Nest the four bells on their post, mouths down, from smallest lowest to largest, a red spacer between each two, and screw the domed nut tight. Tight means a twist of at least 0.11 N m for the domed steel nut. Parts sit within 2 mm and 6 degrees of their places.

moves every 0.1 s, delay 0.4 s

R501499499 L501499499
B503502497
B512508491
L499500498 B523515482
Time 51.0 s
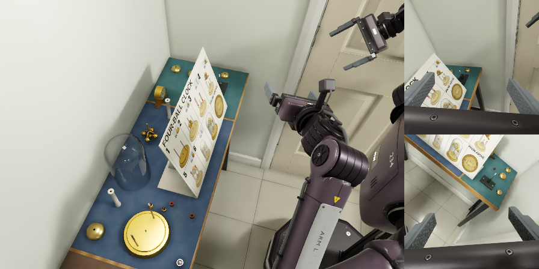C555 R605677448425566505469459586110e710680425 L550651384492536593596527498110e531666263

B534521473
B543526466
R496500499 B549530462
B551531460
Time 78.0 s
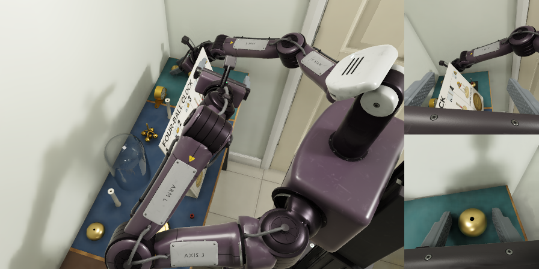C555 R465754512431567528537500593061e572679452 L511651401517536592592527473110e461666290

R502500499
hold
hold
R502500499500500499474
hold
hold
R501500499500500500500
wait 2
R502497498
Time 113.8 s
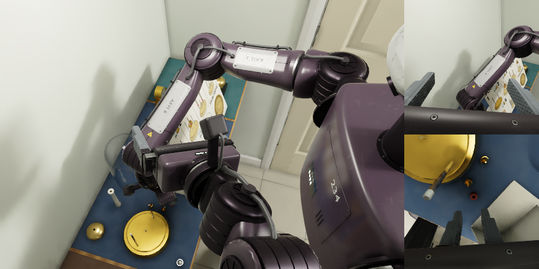C555 R471742350516599507461500592028e500635394 L483609324461536585591527531110e507624205

hold
hold
hold
R501499501
hold
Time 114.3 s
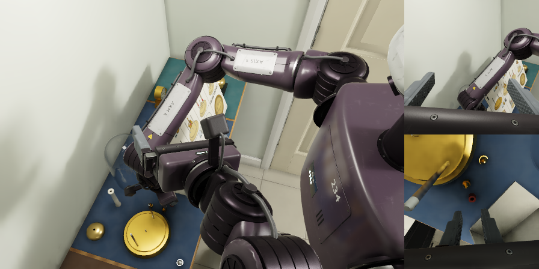C555 R471742350516598507461500592028e500636394 L483609324461536585591527531110e507624205

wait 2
Re497496495
Re495489492
Re494484490
Re493483488
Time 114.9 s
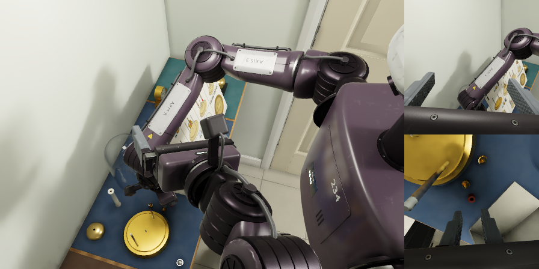C555 R471742351516599507461500592028e500635394 L483609324461536585591527531110e507624205

Re494482487
Re494487489
hold
hold
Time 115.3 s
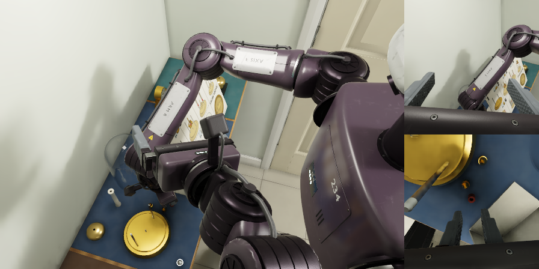C555 R471742351516598507461500592028e498629391 L483609324461536585591527531110e507624205

hold
R501507501
R501515501e499519497
R501521501e500523496
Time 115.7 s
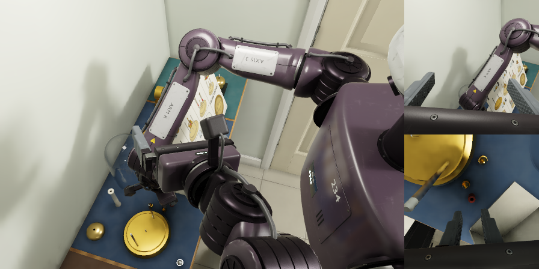C555 R471742350516598507461500592028e497625389 L483609324461536585591527531110e507624205

R500522501
R500519500
R501514501
R501507501
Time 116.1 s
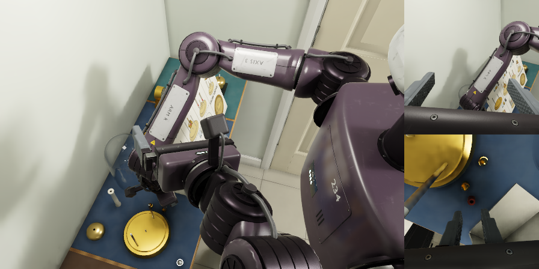C555 R471748351516598507461500592028e498631388 L483609324461536585591527531110e507624205

R501501500
hold
hold
R501499500500500500479
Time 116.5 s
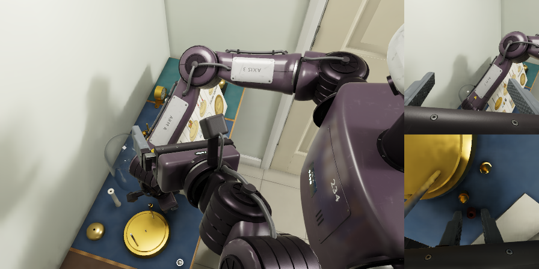C555 R470755351516598507461500592028e497635386 L483609324461536585591527531110e507624205

hold
hold
hold
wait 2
R501498501
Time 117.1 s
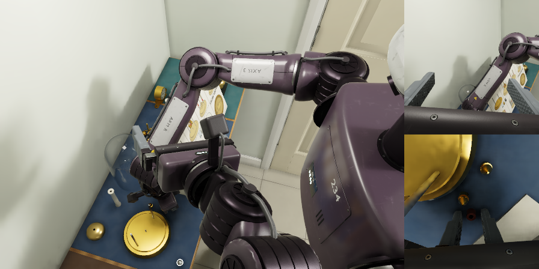C555 R470755351516598507461500592027e497635386 L483609324461536585591527531110e507624205

R501492501
R501485500
R501480500
R501479500
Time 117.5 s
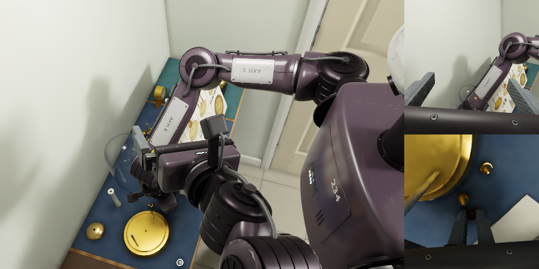C555 R470755351516598507461500592013e497635386 L483609324461536585591527531110e507624205

R501481499
R501486500
R501493501
R501498500
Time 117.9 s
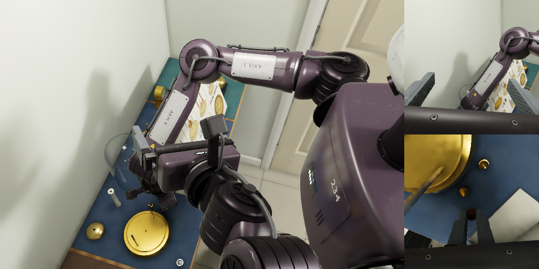C555 R470747351516599507461500592013e498630389 L483609324461536585591527531110e507624205

hold
hold
R507491495
R514483488
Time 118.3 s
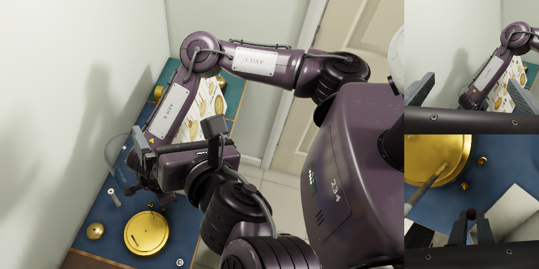C555 R470743351516598507461500592013e498628390 L483609324461536585591527531110e507624205

R525478483
R536476481
R544477490
R548482502e508488519
R546487517500505499500
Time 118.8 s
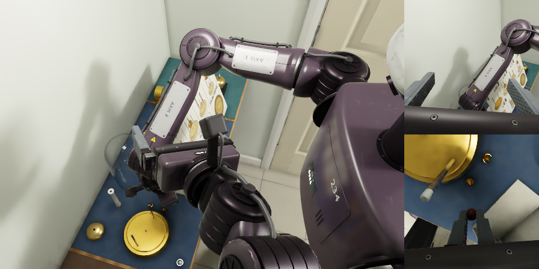C555 R474739347516599507461500592013e498625392 L483609324461536585591527531110e507624205

R542491528500510499500
R539495536500513499500
R536496540500514500500
R533497541500515500500
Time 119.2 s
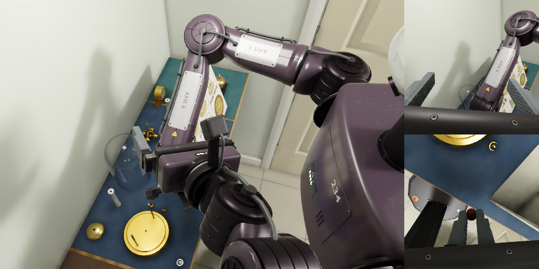C555 R493730344515599507462500592013e503620401 L483609324461536585591527531110e507624205

R531498541500516500500e551508545
R529499543500517500500e560510542
R527500545500517500500e564508535
R524501546500517500500e570509528
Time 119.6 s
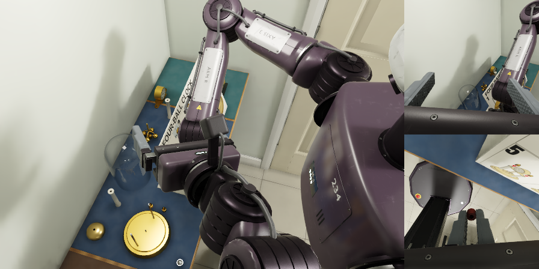C555 R510727361517599503481500598013e519620421 L483609325461536585591527531110e507624205

R522503546501517499500
R519503546501518499500
R518503547501518500500e562505504
R516503547500518500500e552499499
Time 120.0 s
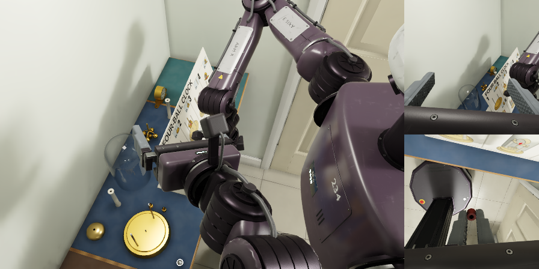C555 R522727380517599498507501600013e549624437 L483609325461536585591527531110e507624205

R515503548500518500500e540495496
R512504548501517500500
R509504548501517500500
R506504549501517500500
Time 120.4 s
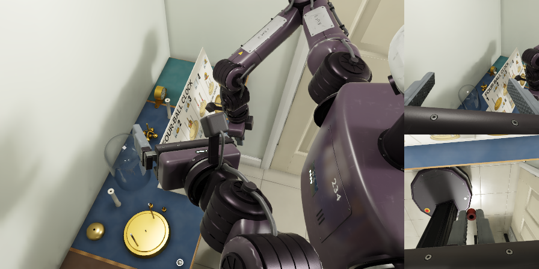C555 R530729401516598493534501594013e578627439 L483609325461536585591527531110e507624204

R504505549501517500500
R501505548500516500500e500503499
R498503548500516500500
R494500549501515500500
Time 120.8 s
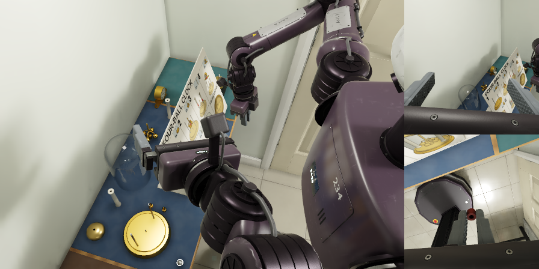C555 R535731423514598489558500581013e589625437 L483609325461536585591527531110e507624205

R490498550501514500500
R483494547501511500500
R476489544501508500500
R471487539501504500500
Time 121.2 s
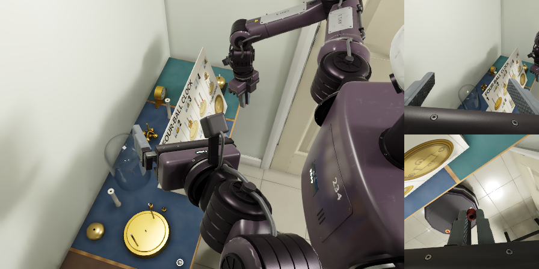C555 R535733448511598486579500562013e586626437 L483609325461536585591527531110e507624205

R470487533
R473490525
R480496517
R488503511
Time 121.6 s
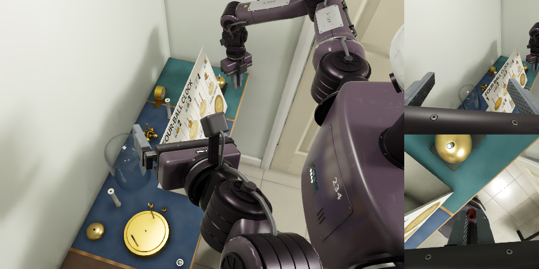C555 R525729469509598485586500551013e571626440 L483609325461536585591527531110e507624204

R495508506
R499505503
R501501500
R501499498500500501500
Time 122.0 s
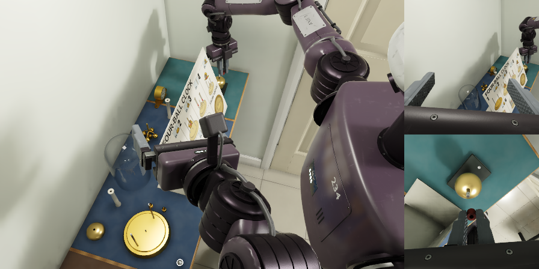C555 R515728477509598485586500551013e555628438 L483609325461536585591527531110e507624204

hold
hold
hold
hold
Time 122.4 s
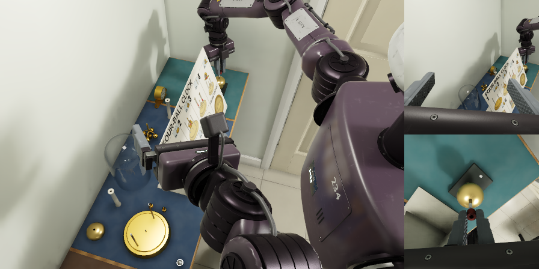C555 R514730479509598485586500551013e553629438 L483609325461536585591527531110e507624204

hold
R502498498
hold
hold
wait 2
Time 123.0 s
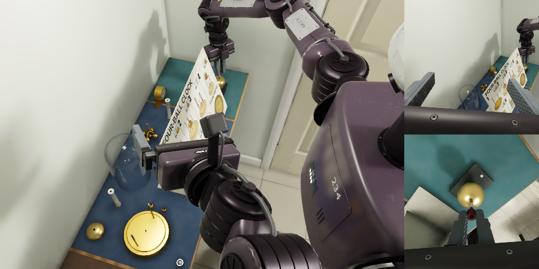C555 R514730479509598485586500551013e553629438 L483609325461536585591527531110e507624204

R500501500
R499503502
R499504501
R501504499
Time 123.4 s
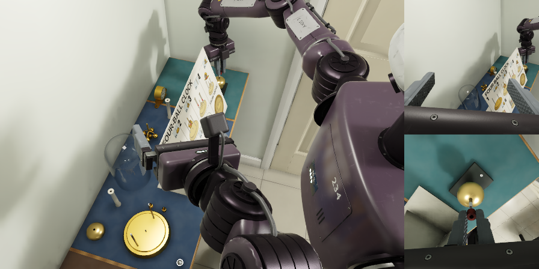C555 R514730479509598485586500551013e553629438 L483609325461536585591527531110e507624204

R502504499
R501504499
R501502498
hold
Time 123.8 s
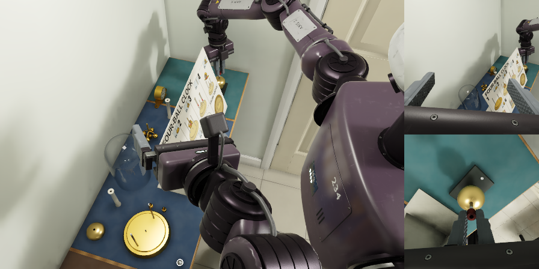C555 R514732479509598485586500551013e551630437 L483609325461536585591527531110e507624204

R502499499
hold
R501499499
R501504498
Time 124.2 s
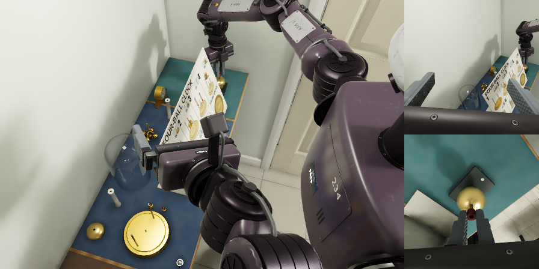C555 R514733479509598485586500551013e550630437 L483609325461536585591527531110e507624204

R502509498
R501510498
R501507498
R501503498
hold
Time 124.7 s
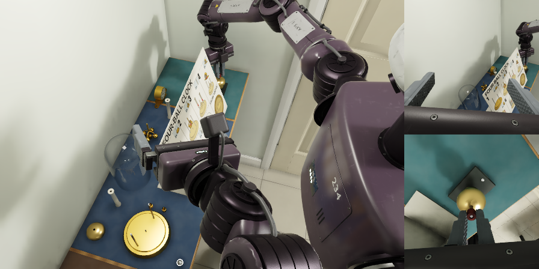C555 R514736479509598485586500551013e549632437 L483609325461536585591527531110e507624204

hold
hold
R502500499500500500540
R502499499500500500540
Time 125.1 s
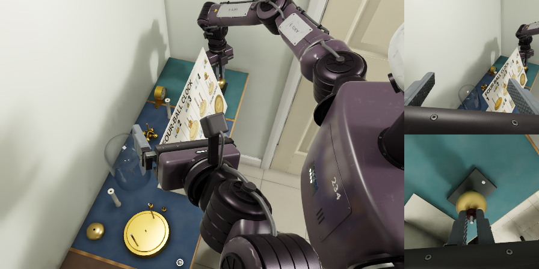C555 R514738479509598485586500551013e548633436 L483609325461536585591527531110e507624204

R502498499500500500540
R501497499500500500540
R499489499501500500540
R496481500501499501530
R482477503502496503500
R467477506503494505500e477496494
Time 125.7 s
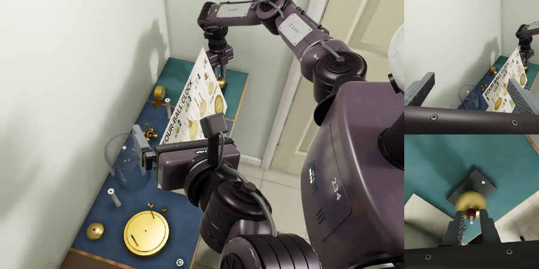C555 R514737479509598485586500551045e548633436 L483609325461536585591527531110e507624204

R455478504504492507500e474494492
R450478501506491508500
R450480495508491510500
R451481490509491512500
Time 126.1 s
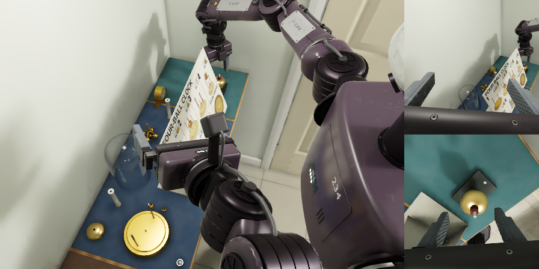C555 R506729481505599488583502556075e546630436 L483609325461536585591527531110e507624204

R455480485510491513500
R458481480510492513500
R462482475510492514500
R465482470510492514500
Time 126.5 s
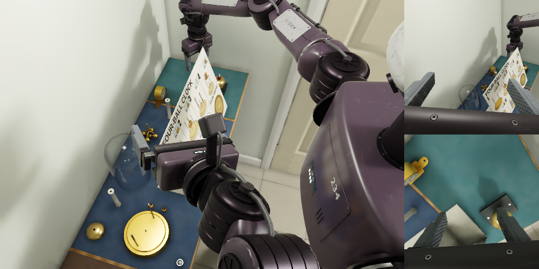C555 R485721481494600497575506566075e543626435 L482609325461536585591527531110e507624204

R470481468509492514500
R474481467509492514500
R477482467508492515500
R477483465508492515500
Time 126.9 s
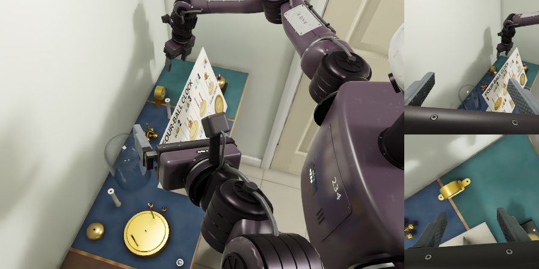C555 R467713472474596511564509576075e553624438 L483609325461536585591527531110e507624204

R478484463508492515500
R479484460507492515500
R480483457507491515500
R482482455507491515500
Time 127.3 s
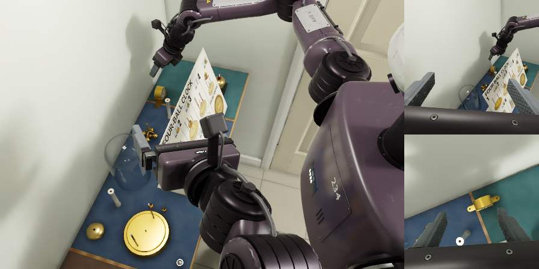C555 R454705458452586519552510585075e561625439 L483609325461536585591527531110e507624204

R483482452506490514500
R484483449506490513500
R484483449505490512500
R485483449504489510500
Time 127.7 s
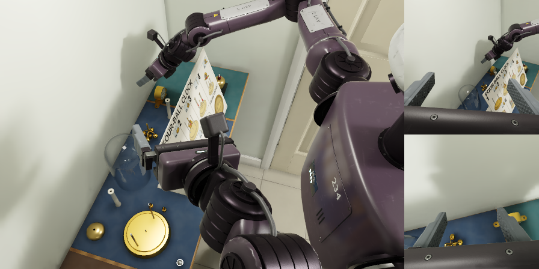C555 R444698440432570521538510592075e564625439 L483609325461536585591527531110e507624205

R486483448504489507500e478498497
R488484447504490505500e475497496
R489485447503491504500e472496494
R491488446503491501500
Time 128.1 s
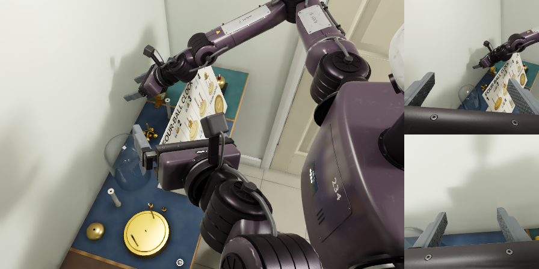C555 R437691418417554514522508597075e560626439 L483609325461536585591527531110e507624205

R492489446503492498500
R494491447502494496500
R496494447501496493500
R497499446501498490500e450490474
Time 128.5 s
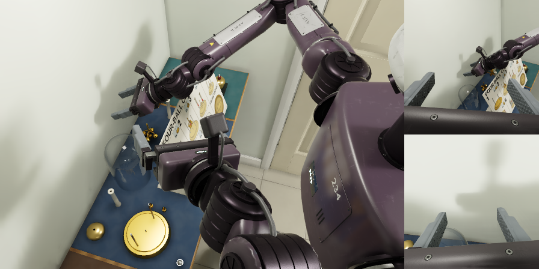C555 R431685395412548504507503600075e548624437 L483609325461536585591527531110e507624205

R498506447501500489500e447489466
R499514448500501488500
R498524453500500488500
R496533459500500488500
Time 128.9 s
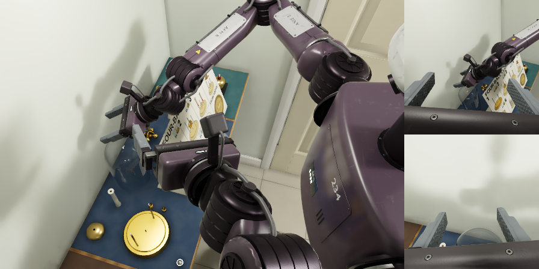C555 R427682371417555498498501600075e530621429 L483609325461536585591527531110e507624205

R493540467500500488500
R490544472500500490500
R488545476500500492500
R487546479500500493500
